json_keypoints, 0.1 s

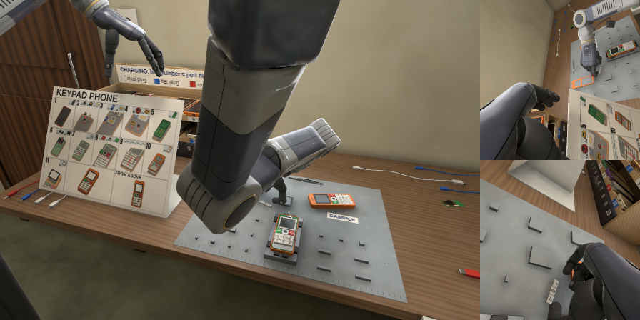R 442 -140 838, 0 0 -100, 33 94 0, 26, tips 16 18 107, 16 76 107, 7 43 74, -10 40 66, -21 39 60. L 429 196 1153, 0 0 -100, -42 91 0, 96, tips 15 12 123, 21 -106 124, 4 -106 125, -13 -107 122, -28 -104 102. Base. Camera -141 -245 1294, 83 25 -49, 29 -96 1
{"right": {"points": [442.5, -140.2, 957.8, 434.4, -161.9, 837.8, 449.6, -118.0, 837.8], "thumb": [16.5, 18.1, 106.6], "index": [16.2, 75.5, 107.2], "middle": [6.6, 43.5, 73.9], "ring": [-10.1, 40.1, 66.3], "little": [-21.0, 39.5, 59.7]}, "left": {"points": [428.6, 196.7, 1272.8, 404.0, 248.8, 1152.6, 453.1, 143.7, 1152.9], "thumb": [15.0, 12.0, 123.1], "index": [21.1, -105.7, 124.2], "middle": [4.0, -106.2, 125.3], "ring": [-12.5, -106.9, 121.6], "little": [-28.2, -104.4, 102.2]}, "base": [0.0, 0.0, 0.000]}

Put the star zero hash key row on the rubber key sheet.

{"right": {"points": [442.5, -139.5, 948.3, 434.2, -161.3, 828.3, 449.5, -117.4, 828.2], "thumb": [16.4, 17.9, 106.6], "middle": [6.6, 43.4, 73.9], "ring": [-10.2, 40.1, 65.9], "little": [-20.7, 39.5, 59.9]}, "left": {"points": [429.0, 196.3, 1272.6, 404.5, 248.6, 1152.5, 453.6, 143.5, 1152.7]}, "base": [-0.2, -0.1, 0.000]}
